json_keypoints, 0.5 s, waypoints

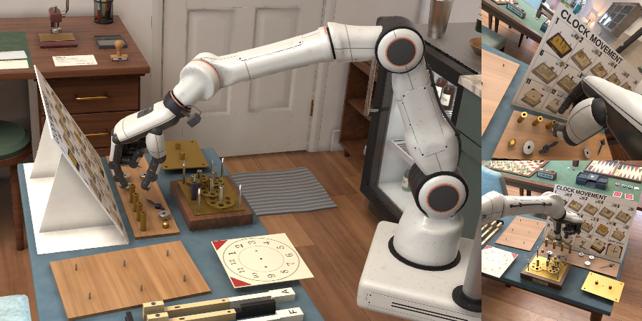R 711 228 85, 4 2 -100, 94 34 5, 13, tips 22 42 176, 22 91 178, 9 62 105, -14 57 94, -30 55 84. Base. Camera 70 1614 913, 25 -86 -45, -95 -31 7
{"arm": {"points": [705.8, 226.2, 205.3, 695.3, 222.7, 84.6, 726.6, 234.0, 86.2], "thumb": [21.7, 41.9, 176.4], "index": [21.9, 91.1, 177.6], "middle": [9.2, 62.1, 105.2], "ring": [-14.1, 57.2, 93.7], "little": [-30.2, 55.3, 84.3]}, "base": [0.0, 0.0, 0.000]}

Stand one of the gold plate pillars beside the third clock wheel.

{"arm": {"points": [704.1, 225.2, 175.5, 693.7, 221.7, 54.8, 724.6, 232.8, 56.3], "thumb": [21.8, 41.8, 176.4], "index": [21.8, 90.9, 177.6], "middle": [9.0, 62.2, 104.9], "ring": [-14.1, 57.3, 93.8], "little": [-30.3, 55.6, 84.0]}, "base": [-0.1, 0.1, 0.000]}
